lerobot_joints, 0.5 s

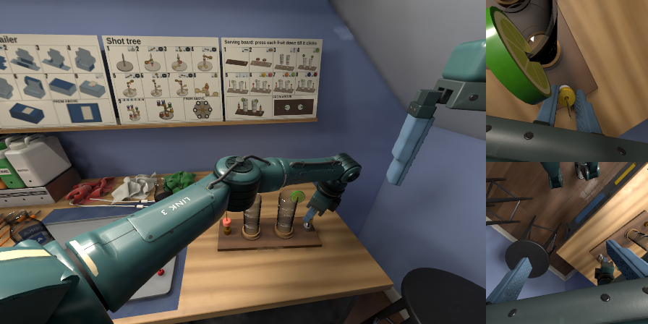R joints 120 29 -72 100 -55 115 -97, 337 -101 406, 0 0 -100, 0 100 0, 110. L joints 88 -7 -100 38 84 -90 -57, 594 33 75, 6 26 -97, 98 -21 0, 24. Torso joints 436. Base. Head 26 29. Camera 111 39 511, 79 38 -48, 43 -90 0
{"right_j1.pos": 120.2, "right_j2.pos": 29.3, "right_j3.pos": -71.6, "right_j4.pos": 99.9, "right_j5.pos": -55.1, "right_j6.pos": 114.9, "right_j7.pos": -97.0, "right_grip.pos": 100, "left_j1.pos": 87.7, "left_j2.pos": -6.9, "left_j3.pos": -100.2, "left_j4.pos": 37.5, "left_j5.pos": 83.6, "left_j6.pos": -90.3, "left_j7.pos": -56.9, "left_grip.pos": 22, "t1.pos": 435.7, "forward.pos": 0.0, "left.pos": 0.0, "turn_left.pos": 0.0, "pan.pos": 25.8, "tilt.pos": 28.6}

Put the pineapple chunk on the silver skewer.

{"right_j1.pos": 120.2, "right_j2.pos": 29.3, "right_j3.pos": -71.6, "right_j4.pos": 99.9, "right_j5.pos": -55.1, "right_j6.pos": 114.9, "right_j7.pos": -97.0, "right_grip.pos": 100, "left_j1.pos": 87.3, "left_j2.pos": -7.0, "left_j3.pos": -100.3, "left_j4.pos": 37.3, "left_j5.pos": 83.4, "left_j6.pos": -90.0, "left_j7.pos": -56.9, "left_grip.pos": 36, "t1.pos": 435.7, "forward.pos": 0.0, "left.pos": 0.0, "turn_left.pos": 0.0, "pan.pos": 25.8, "tilt.pos": 28.6}
